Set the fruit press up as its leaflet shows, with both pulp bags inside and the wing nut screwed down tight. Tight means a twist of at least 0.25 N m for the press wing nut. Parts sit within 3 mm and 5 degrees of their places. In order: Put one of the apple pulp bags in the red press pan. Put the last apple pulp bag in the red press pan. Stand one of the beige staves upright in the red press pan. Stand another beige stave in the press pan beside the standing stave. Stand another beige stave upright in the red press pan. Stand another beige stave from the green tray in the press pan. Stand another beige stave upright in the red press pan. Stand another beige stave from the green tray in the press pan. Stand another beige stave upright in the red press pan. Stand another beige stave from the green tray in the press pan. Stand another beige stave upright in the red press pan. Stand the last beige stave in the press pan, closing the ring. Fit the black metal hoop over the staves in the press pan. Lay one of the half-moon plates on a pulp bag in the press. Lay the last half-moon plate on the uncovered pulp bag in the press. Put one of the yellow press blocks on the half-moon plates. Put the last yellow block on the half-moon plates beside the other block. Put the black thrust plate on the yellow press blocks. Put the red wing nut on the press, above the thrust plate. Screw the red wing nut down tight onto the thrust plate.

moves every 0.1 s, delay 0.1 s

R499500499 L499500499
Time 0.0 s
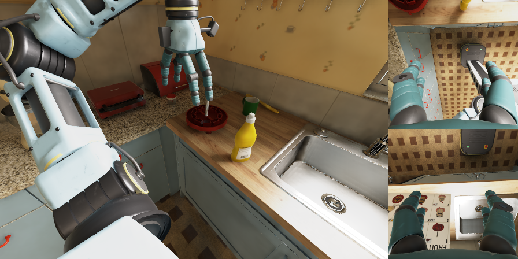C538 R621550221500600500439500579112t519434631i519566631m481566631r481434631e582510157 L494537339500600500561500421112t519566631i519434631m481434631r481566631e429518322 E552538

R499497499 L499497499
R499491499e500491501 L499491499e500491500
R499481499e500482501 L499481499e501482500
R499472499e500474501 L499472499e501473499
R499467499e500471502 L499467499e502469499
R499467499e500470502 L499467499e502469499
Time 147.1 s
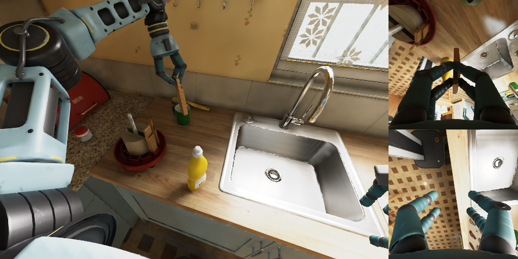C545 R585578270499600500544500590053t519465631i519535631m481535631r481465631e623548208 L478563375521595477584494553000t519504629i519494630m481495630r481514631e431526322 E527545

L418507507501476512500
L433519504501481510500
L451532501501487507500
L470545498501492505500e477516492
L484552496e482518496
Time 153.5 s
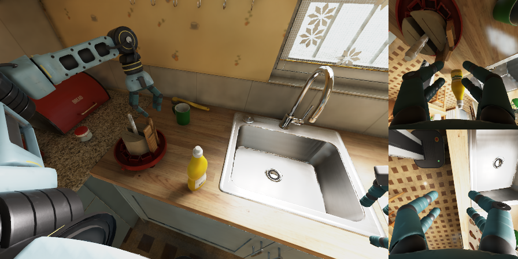C545 R585578270499600500544500590053t519465631i519535631m481535631r481465631e623548208 L461585362521596481581494558034t519525631i519475631m481475631r481525631e404541311 E527545

L557461445499529485500e507488503
L557461444500529484500e509487504
L557461444500529484500e514485507
L557461444501528483500e516485508
L557462444501528483500e520483509
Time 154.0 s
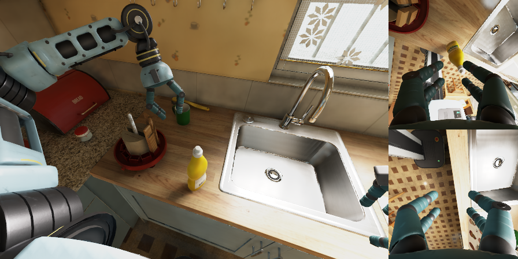C545 R585578270499600500544500590053t519465631i519535631m481535631r481465631e623548208 L484569341530591472595476522034t519525631i519475631m481475631r481525631e406537312 E527545

L557462444501527482500e523482510
L557462444502527481500e525482510
L557462444503526481500e529482511
L556462446503525480500e531482510
L552465450503523481500
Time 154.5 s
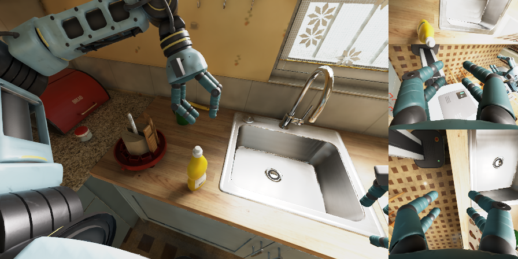C545 R585578270499600500544500590053t519465631i519535631m481535631r481465631e623548208 L507554319538585463588455486034t519525631i519475631m481475631r481525631e415529316 E527545

L545470456503520483500
L534477465502515487500
L524484475501510490500
L513490485
hold
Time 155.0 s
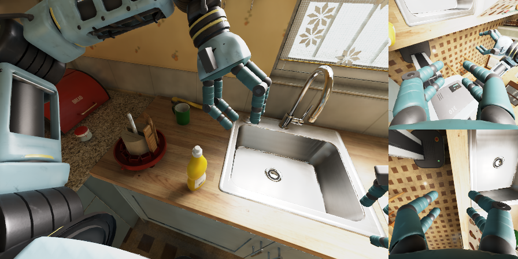C545 R585578270499600500544500590053t519465631i519535631m481535631r481465631e623548208 L522544305544579457573441466034t519525631i519475631m481475631r481525631e425524319 E527545

L501498497500501498500
hold
hold
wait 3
L498500500
hold
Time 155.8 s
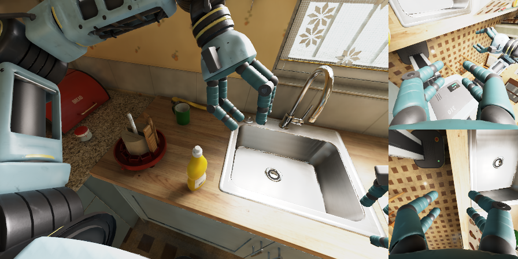C545 R585578270499600500544500590053t519465631i519535631m481535631r481465631e623548208 L523543304545578456571439464034t519525631i519475631m481475631r481525631e426524319 E527545

hold
hold
hold
B500499500
B501496500
B502492500
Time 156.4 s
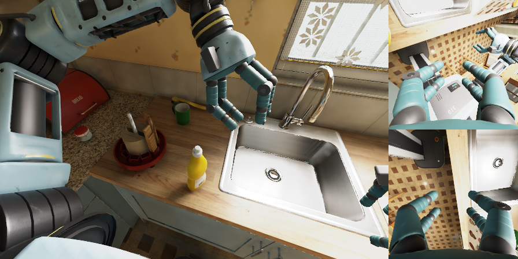C545 R585578270499600500544500590053t519465631i519535631m481535631r481465631e623548208 L523543304545578456571439465034t519525631i519475631m481475631r481525631e426524319 E527545

B502487499
B503483499
B504479499
B505475498
B505471498
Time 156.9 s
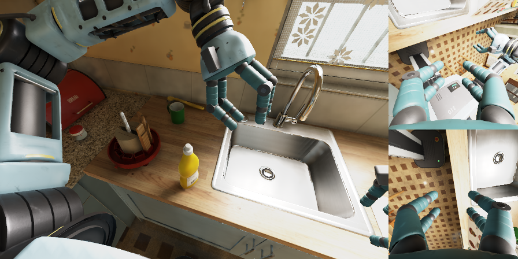C545 R585578270499600500544500590053t519465631i519535631m481535631r481465631e622548209 L523543304545578456571439465034t519525631i519475631m481475631r481525631e425524320 E527545

B506467498
B507464498
B508460497
B508456497
B509453497
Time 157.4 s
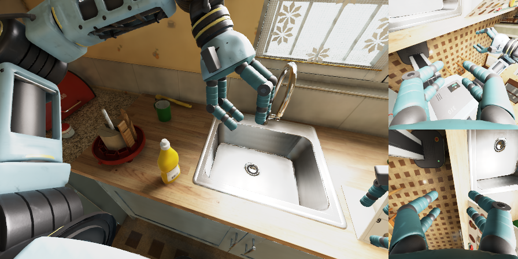C545 R585578270499600500544500590053t519465631i519535631m481535631r481465631e621548209 L523543304545578456571439465034t519525631i519475631m481475631r481525631e424524320 E527545

B509450497
B510447497
B510444497
B511442496
B511439496
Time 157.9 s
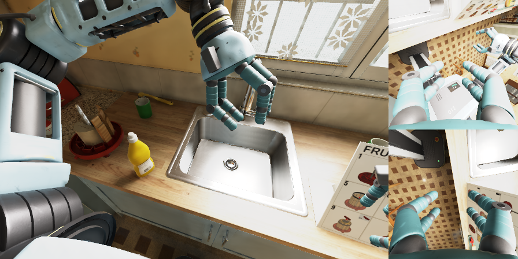C545 R585578270499600500544500590053t519465631i519535631m481535631r481465631e620548209 L523543304545578456571439465034t519525631i519475631m481475631r481525631e423524320 E527545

B512437496
B512435496
B512434496
B513432496
B513431496
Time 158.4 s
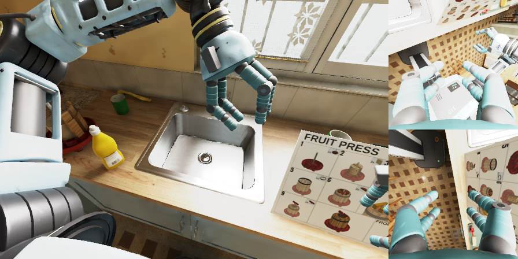C545 R585578270499600500544500590053t519465631i519535631m481535631r481465631e620548209 L523543304545578456571439465034t519525631i519475631m481475631r481525631e423524320 E527545

B513430496
B513429496
B513428495
B513428495
B514429496
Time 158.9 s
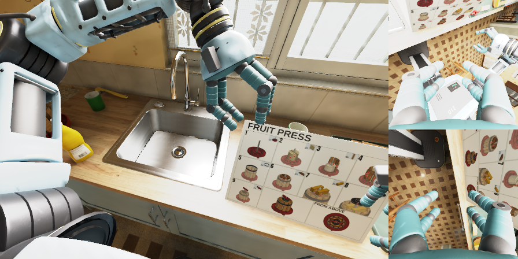C545 R585578270499600500544500590053t519465631i519535631m481535631r481465631e619548209 L523543304545578456571439465034t519525631i519475631m481475631r481525631e422524320 E527545

B514429496
B513429495
B513430495
B513431496
B512432496
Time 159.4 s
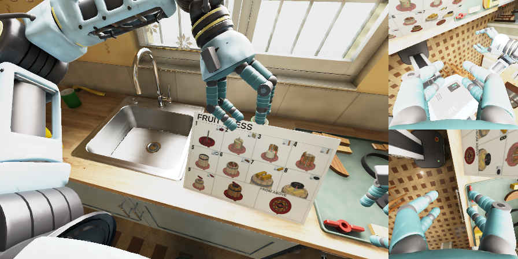C545 R585578270499600500544500590053t519465631i519535631m481535631r481465631e619548209 L523543304545578456571439464034t519525631i519475631m481475631r481525631e422524320 E527545

B512434496
B512436496
B512438496
B511440496
B511442497
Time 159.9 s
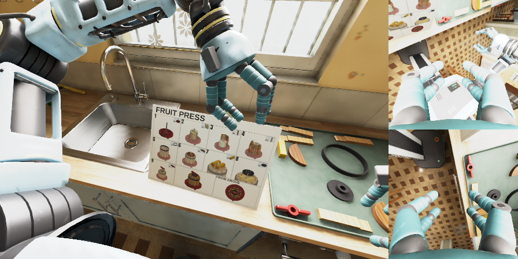C545 R585578270499600500544500590053t519465631i519535631m481535631r481465631e620548209 L523543304545578456571439464034t519525631i519475631m481475631r481525631e423524320 E527545

B510445497
B510448497
B509451497
B509453497
B508457497
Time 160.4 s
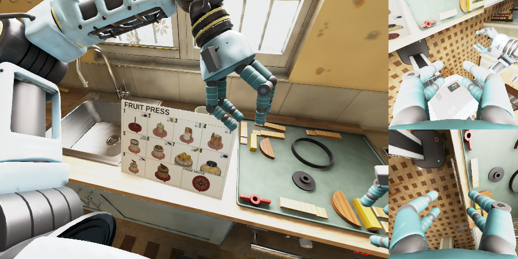C545 R585578270499600500544500590053t519465631i519535631m481535631r481465631e620548209 L523543304545578456571439464034t519525631i519475631m481475631r481525631e423524320 E527545

B507461498
B506464498
B506468498
B506472498
B505476498
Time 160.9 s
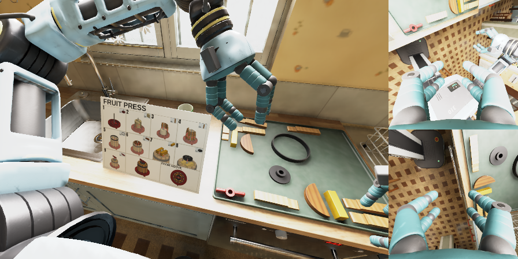C545 R585578270499600500544500590053t519465631i519535631m481535631r481465631e621548209 L523543304545578456571439464034t519525631i519475631m481475631r481525631e424524320 E527545

B504480499
B503484499
B502488499
B501493500
hold
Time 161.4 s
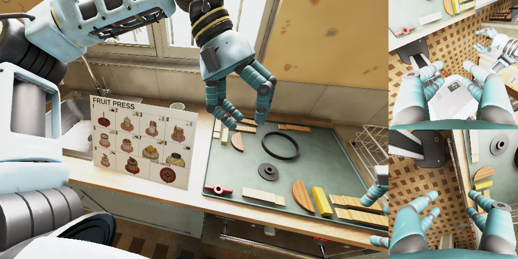C545 R585578270499600500544500590053t519465631i519535631m481535631r481465631e622548209 L523543304545578456571439464034t519525631i519475631m481475631r481525631e425524319 E527545

hold
hold
hold
hold
hold
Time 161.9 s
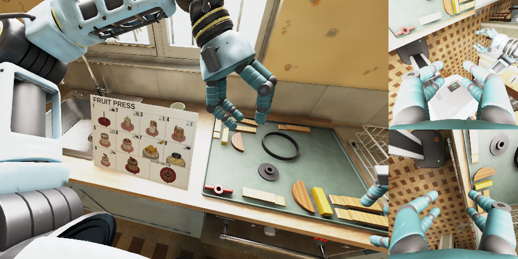C545 R585578270499600500544500590053t519465631i519535631m481535631r481465631e623548208 L523543304545578456571439465034t519525631i519475631m481475631r481525631e427524319 E527545

E494500
E473499
E441499
E407498
E382497
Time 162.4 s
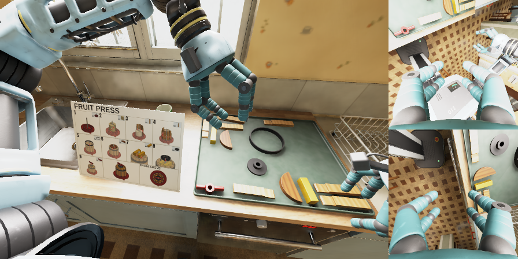C545 R579578281499600500531500595053t519465631i519535631m481535631r481465631e625548225 L513543306550578463575439475034t519525631i519475631m481475631r481525631e415524308 E519545

E371497
E377497
E400497
E435498
hold
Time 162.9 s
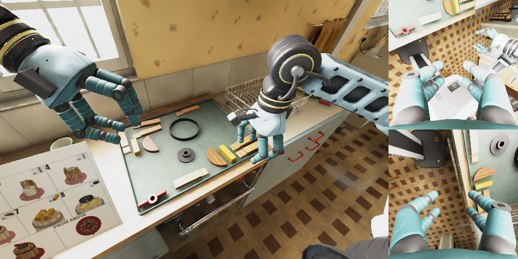C544 R535578318499600500471500596053t519465631i519535631m481535631r481465631e605549298 L467543300563578499576439523034t519525631i519475631m481475631r481525631e386524245 E483544

hold
hold
hold
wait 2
R501502502500505500500t500503500i500497500m500497500r500504500 L500504503
R502506507500511500500t500505500i500495500m500495500r500505500 L501511508
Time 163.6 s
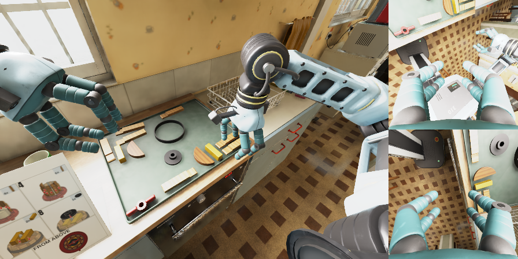C544 R529578320499600500463500593053t519465631i519535631m481535631r481465631e600549306 L462543297563578503574439528034t519525631i519475631m481475631r481525631e385524236 E479544

R504513516500522500500r500505500 L502523519
R507519525500533500500t500505500i500495500m500495500r500505500 L503533529
R509526535500545500500t500503500i500495500m500495500r500505500 L503540536
R511532542500555500500t500510498i500484497m500484497r500516496 L503542538
R512536547500562500500t500503499i500495499m500495499r500506499 L503536531
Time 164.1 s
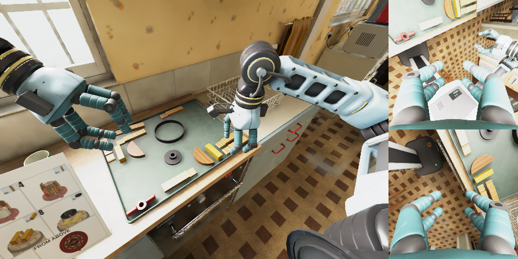C544 R530584327499600499495501600041t519471631i519529631m481529631r481471631e601551306 L462552305563578503574439528034t519525631i519475631m481475631r481525631e386527242 E479544

R513538549501566499500t500499501i500502501m500502501r500498501 L502526522
R513538550501567499500r500493502 L501515512
R513538550501568499500m500505501e491508508
R514539550501568499500t500499500e491507508
R513539551502568499500 Le501498500
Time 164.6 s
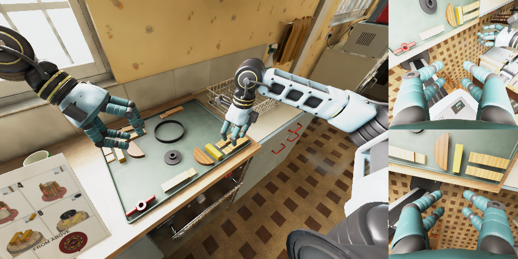C544 R535599347499600498574502568038t519473631i519526631m481526631r481474631e599555307 L463563314563578503574439528034t519525631i519475631m481475631r481525631e388531248 E479544

R513539551502568499500
R513538551502568499500
R513538550502567499500
R513537549502565499500 L500500498
R511534544502559499500
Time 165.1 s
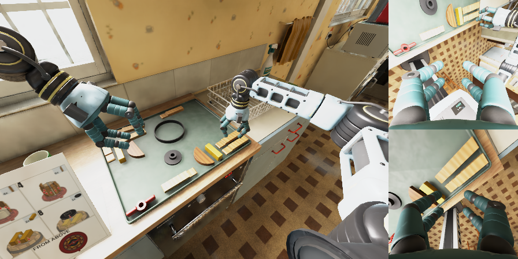C544 R540614367500600498598500481039t519472631i519527631m481527631r481473631e593558312 L463563314563578503574439528034t519525631i519475631m481475631r481525631e389530248 E479544

R510529538502551499500
R507521528502539500500
R505515519502528500500
R502508510
R501503504501508500500
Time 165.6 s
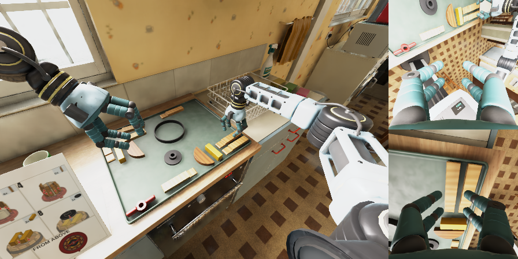C544 R544625382500600499566499425039t519472631i519527631m481527631r481473631e583563316 L463563314563578503574439528034t519525631i519475631m481475631r481525631e389530247 E479544

hold
hold
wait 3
R499499499
R498498499
hold
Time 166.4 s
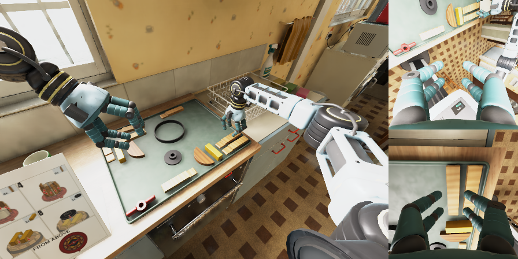C544 R544626383500600500560500420039t519472631i519527631m481527631r481473631e582563317 L463563314563578503574439528034t519525631i519475631m481475631r481525631e388530248 E479544

R499498498
hold
hold
hold
R499507499
R499515500
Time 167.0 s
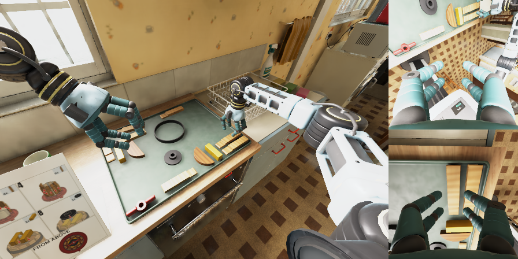C544 R544626383500600500560500420039t519472631i519527631m481527631r481473631e582563317 L463563314563578503574439528034t519525631i519475631m481475631r481525631e388530248 E479544

R498522500501500499500
R498525500
R499524500
R500520499
R500513498
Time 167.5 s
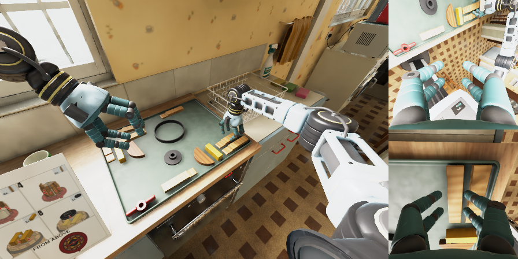C544 R544635384500600500560500420039t519472631i519527631m481527631r481473631e580566317 L463563314563578503574439528034t519525631i519475631m481475631r481525631e389530248 E479544

R499506499
R496502502
R494500506500500500500
R494499505
R497500503
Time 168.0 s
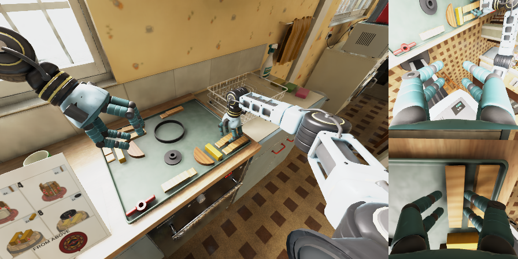C544 R543638385500600500560500420039t519472631i519527631m481527631r481473631e578567318 L463563314563578503574439528034t519525631i519475631m481475631r481525631e388530248 E479544

R499503500
R501507498t500506500i500493500m500494500r500506500
R501507497t500503499i500496499m500497499r500504499
Rt500510497i500483495m500484496r500517495
R500502498t500519494i500471488m500471489r500529488
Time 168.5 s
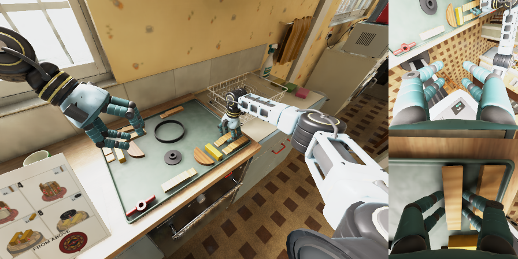C544 R542639386500600500560500420032t519476631i519524631m481524631r481476631e576568318 L463563314563578503574439528034t519525631i519475631m481475631r481525631e389530248 E479544

Rt500525490i500464481m500464482r500536481
hold
hold
Rt500522491
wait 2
R500491499
R499481497
R493466490499501503500
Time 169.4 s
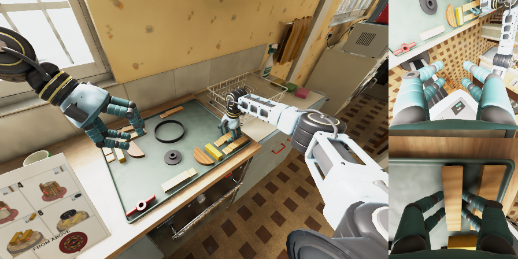C544 R542639386500600500560500420026t519479630i519520630m481521630r481479630e576568318 L463563314563578503574439528034t519525631i519475631m481475631r481525631e389530248 E479544

R484456479498503506500
R472451463495505511500
R461451449493506516500
R454452440491507519500
R451453436490508520500
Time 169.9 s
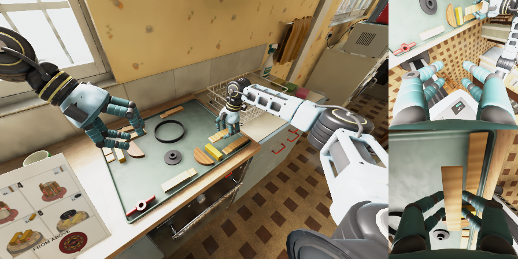C544 R533622374488599497556504417026t519479630i519520630m481521630r481479630e585564316 L463563314563578503574439528034t519525631i519475631m481475631r481525631e388530248 E479544

R450454434489508520500
R449455434488508520500e516494490
R449455433487507520500e514493491
R448455433487507520500
R449455433487507520500
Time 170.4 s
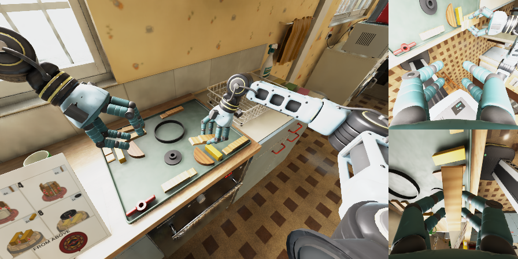C544 R513605349462591487545506411026t519479630i519520630m481521630r481479630e594561310 L463563314563578503574439528034t519525631i519475631m481475631r481525631e388530248 E479544

R449455434487507519500
R452457437486506518500
R456461442487505517500 L500500499
R465469454489504514500 L504504501
R474477466492502511500 L510510503
